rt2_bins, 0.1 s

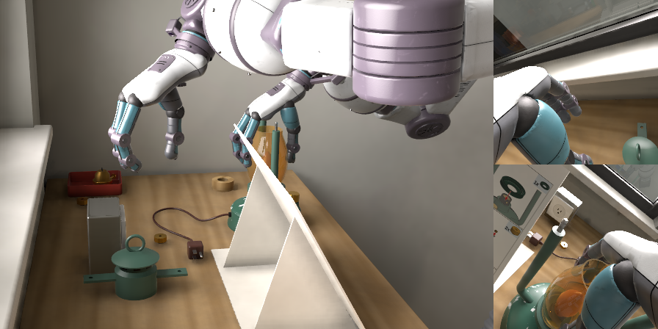R 506 -278 159, 1 0 -100, 98 20 1, 81, tips 22 7 154, 34 109 155, 9 109 154. L 749 75 273, 0 0 -100, -76 -65 0, 61, tips 21 -17 153, 33 -99 155, 9 -99 154. Base. Camera 724 1145 598, -11 -95 -30, -99 11 3

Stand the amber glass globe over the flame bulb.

0 128 128 127 128 128 128 112 128 128 128 128 128 128 128 128 128 128 128 128 128 128 128 123 128 128 128 128 128 128 128 128 128 128 128 128
